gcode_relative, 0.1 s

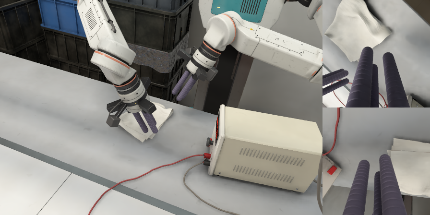R 636 -122 63, -20 36 -91, 45 -80 -41, 20. L 481 -89 92, 24 -36 -90, -71 57 -42, 20. Camera 1152 67 569, -75 -24 -62, -36 93 8

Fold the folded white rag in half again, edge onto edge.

T1 G91 G1 X-1.8 Y0.6 Z-2.7
T2 G91 G1 X4.7 Y-3.8 Z-3.5
